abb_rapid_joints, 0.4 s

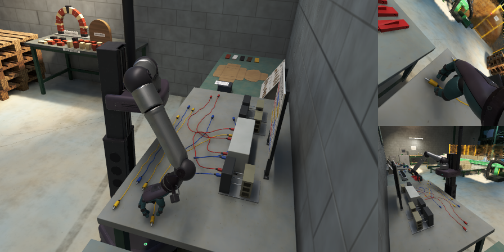R joints 79 77 30 72 110 -74 -27, 209 -498 32, 0 0 -100, -99 -11 0, 24, tips 15 27 124, 24 66 125, 7 67 125, -10 40 66, -22 39 60. Torso joints 866. Base. Camera 400 -1215 855, -9 86 -51, 99 13 5
MoveAbsJ [79.0,77.4,29.9,71.9,109.8,-73.8,-27.5], vmax, fine, tool0;
g_MoveTo 24.1;
Set_thumb [14.6,27.3,124.2];
Set_index [24.0,66.2,125.5];
Set_middle [6.6,66.7,125.1];
Set_ring [-9.8,39.9,65.7];
Set_little [-21.5,38.9,59.9];
Set_torso [865.6];
Set_base [0.0,0.0,0.0];

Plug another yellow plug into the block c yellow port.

MoveAbsJ [78.6,79.5,29.1,70.7,108.8,-72.3,-26.9], vmax, fine, tool0;
g_MoveTo 24.3;
Set_thumb [14.0,27.1,124.6];
Set_index [24.1,66.9,125.2];
Set_middle [6.6,67.3,125.6];
Set_ring [-9.8,39.8,65.7];
Set_little [-20.6,38.9,59.3];
Set_base [0.2,-0.1,0.0];
